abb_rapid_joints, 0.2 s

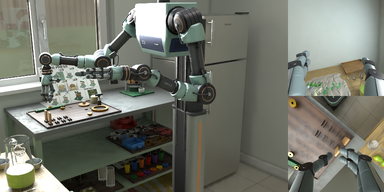R joints 31 27 66 23 -99 -60, 553 -451 151, 0 0 -100, 65 76 0, 16, tips 0 -17 145, 12 17 147, -12 16 147. L joints -14 8 132 -3 -23 91, 549 251 418, 100 -2 8, -1 -98 -18, 126, tips 0 75 145, 12 -74 147, -12 -74 147. Torso joints 897. Base. Camera 904 1421 650, -44 -86 -26, -89 46 -1
T_ROB_R: MoveAbsJ [30.6,26.7,66.2,23.0,-99.0,-59.9], vmax, fine, tool0;
T_ROB_R: g_MoveTo 16.5;
T_ROB_R: Set_thumb [0.0,-17.4,145.4];
T_ROB_R: Set_index [11.5,16.5,146.9];
T_ROB_R: Set_middle [-11.5,15.9,146.8];
T_ROB_L: MoveAbsJ [-14.5,8.1,132.0,-3.5,-22.6,90.8], vmax, fine, tool0;
T_ROB_L: g_MoveTo 126.1;
T_ROB_L: Set_thumb [0.0,75.1,145.4];
T_ROB_L: Set_index [11.5,-74.1,146.5];
T_ROB_L: Set_middle [-11.5,-74.1,146.5];
Set_torso [897.1];
Set_base [0.0,0.0,0.0];

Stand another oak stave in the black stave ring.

T_ROB_R: g_MoveTo 16.7;
T_ROB_R: Set_thumb [0.0,-17.0,145.3];
T_ROB_R: Set_index [11.5,16.6,146.9];
T_ROB_R: Set_middle [-11.5,16.0,146.7];
T_ROB_L: MoveAbsJ [-14.5,8.2,132.0,-3.5,-22.6,91.0], vmax, fine, tool0;
Set_base [-0.2,0.0,0.0];
